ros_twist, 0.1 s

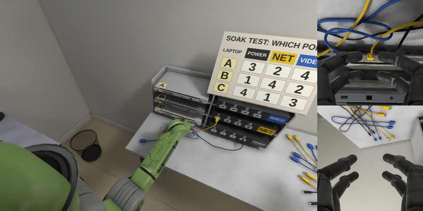R 498 -519 1110, 70 -26 -66, 34 94 0, 45, tips 18 -30 146, 18 31 146, -18 31 146, -18 -31 147. L 675 124 865, 77 0 -64, 0 100 0, 23, tips 19 19 131, 18 -20 130, -18 -20 131, -18 20 131. Base. Head 25 41. Camera 109 34 1504, 68 32 -66, 42 -91 0

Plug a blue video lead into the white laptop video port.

right_twist: {linear: {x: 0.000, y: 0.000, z: 0.000}, angular: {x: 0.00, y: 0.00, z: 0.00}}
right_gripper: {position: 0.045}
right_thumb: {thumb_x: 0.000, thumb_y: 0.000, thumb_z: 0.000}
right_index: {index_x: 0.000, index_y: 0.000, index_z: 0.000}
right_middle: {middle_x: 0.000, middle_y: 0.000, middle_z: 0.000}
right_ring: {ring_x: 0.000, ring_y: 0.000, ring_z: 0.000}
left_twist: {linear: {x: 0.066, y: 0.000, z: -0.023}, angular: {x: 0.02, y: -0.19, z: 0.00}}
left_gripper: {position: 0.023}
left_thumb: {thumb_x: 0.000, thumb_y: 0.000, thumb_z: 0.000}
left_index: {index_x: 0.000, index_y: 0.000, index_z: 0.000}
left_middle: {middle_x: 0.000, middle_y: 0.000, middle_z: 0.000}
left_ring: {ring_x: 0.000, ring_y: 0.000, ring_z: 0.000}
cmd_vel: {linear: {x: 0.000, y: 0.000}, angular: {z: 0.00}}
head: {pan: 0.00, tilt: 0.00}
